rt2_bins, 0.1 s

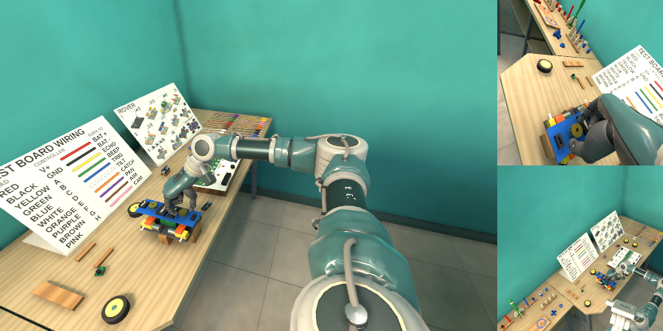R 528 -312 882, -1 -1 -100, 58 81 -1, 17, tips 15 24 124, 15 70 125, 7 43 70, -10 40 61, -22 40 56. Base. Head -53 37. Camera 104 -75 1381, 48 -64 -60, -80 -60 0

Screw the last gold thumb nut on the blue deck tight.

0 128 128 128 129 128 171 208 128 128 128 128 128 128 128 128 128 128 128 129 128 128 128 128 128 128 128 128
